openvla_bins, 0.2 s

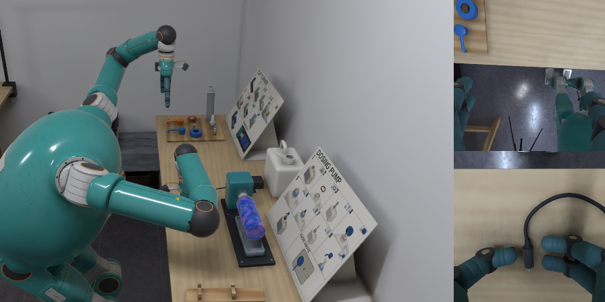R -125 218 1576, 1 88 48, -22 -47 86, 24, tips 0 -21 129, 12 20 130, -12 20 130. L -231 -209 1803, -6 88 46, 17 47 -87, 126, tips 0 75 145, 12 -74 147, -12 -74 147. Base. Camera 938, 6 -88 -46

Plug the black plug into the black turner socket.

128 132 130 128 128 128 49 128 128 128 128 128 128 128 128 128 128 128 128 128 128 128 255 128 128 128 128 128 128 128 128 128 128 128 128
